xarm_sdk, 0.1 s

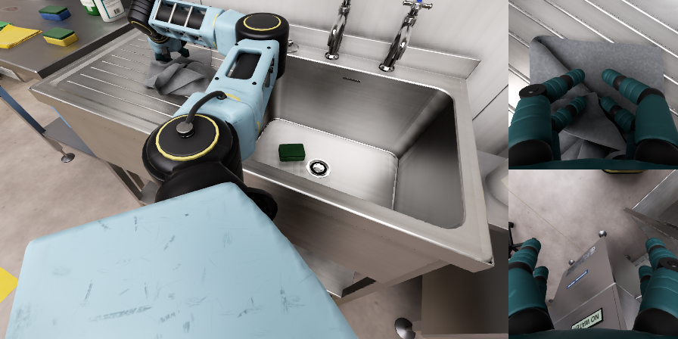R 418 -242 1033, 0 0 -100, 0 100 0, 112, tips 19 -66 131, 19 66 131, -19 66 131, -19 -66 131. L 87 847 936, 16 65 -74, 98 -19 5, 18, tips 19 17 131, 19 -17 131, -19 -16 131, -19 17 131. Camera 77 71 1300, 20 56 -80, 94 -34 0
right.set_servo_cartesian([417.9, -241.6, 1033.3, -179.9, -0.1, -180.0])
right.set_gripper_position(850)
right.move_thumb(18.6, -65.9, 131.1)
right.move_index(18.6, 65.8, 131.2)
right.move_middle(-18.6, 65.8, 131.2)
right.move_ring(-18.6, -65.8, 131.2)
left.set_servo_cartesian([86.6, 847.5, 936.4, 176.1, -42.3, 81.7])
left.set_gripper_position(135)
left.move_thumb(18.6, 16.9, 131.2)
left.move_index(18.6, -17.1, 131.2)
left.move_middle(-18.6, -16.2, 131.0)
left.move_ring(-18.6, 17.1, 131.2)

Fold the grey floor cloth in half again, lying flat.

right.set_servo_cartesian([418.0, -241.7, 1033.2, -180.0, -0.1, -180.0])
right.move_thumb(18.6, -65.8, 131.2)
right.move_index(18.6, 65.7, 131.2)
right.move_middle(-18.6, 65.7, 131.2)
right.move_ring(-18.6, -65.7, 131.2)
left.set_servo_cartesian([85.4, 847.9, 936.4, 176.1, -42.3, 81.7])
left.set_gripper_position(68)
left.move_thumb(18.7, 12.0, 131.2)
left.move_index(18.6, -12.2, 131.2)
left.move_middle(-18.6, -11.2, 131.0)
left.move_ring(-18.6, 12.2, 131.2)
